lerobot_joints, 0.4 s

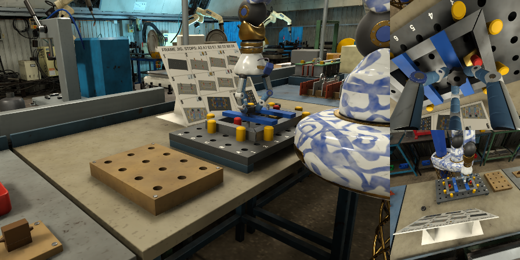R joints 34 14 -9 135 3 31 -36, 289 -217 102, -1 0 -100, 98 -18 -1, 32, tips 0 -21 146, 22 15 146, -21 13 147. Torso joints 594. Base. Camera 432 638 298, 2 -96 -29, -100 -1 -2
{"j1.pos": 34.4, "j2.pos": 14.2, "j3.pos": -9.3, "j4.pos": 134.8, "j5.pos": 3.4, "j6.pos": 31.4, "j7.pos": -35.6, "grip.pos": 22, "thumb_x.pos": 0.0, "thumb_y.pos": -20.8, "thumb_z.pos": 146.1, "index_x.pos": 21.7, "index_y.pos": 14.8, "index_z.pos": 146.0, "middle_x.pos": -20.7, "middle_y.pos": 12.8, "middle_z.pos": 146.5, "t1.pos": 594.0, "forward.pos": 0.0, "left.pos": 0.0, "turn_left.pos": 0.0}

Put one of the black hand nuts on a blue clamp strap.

{"j1.pos": 24.1, "j2.pos": 14.7, "j3.pos": -19.2, "j4.pos": 135.2, "j5.pos": 8.0, "j6.pos": 31.4, "j7.pos": 9.6, "grip.pos": 12, "thumb_x.pos": 1.0, "thumb_y.pos": -5.4, "thumb_z.pos": 139.2, "index_x.pos": 0.6, "index_y.pos": 2.9, "index_z.pos": 135.9, "middle_x.pos": 3.4, "middle_y.pos": 3.4, "middle_z.pos": 134.4, "t1.pos": 593.9, "forward.pos": 0.0, "left.pos": 0.0, "turn_left.pos": 0.0}
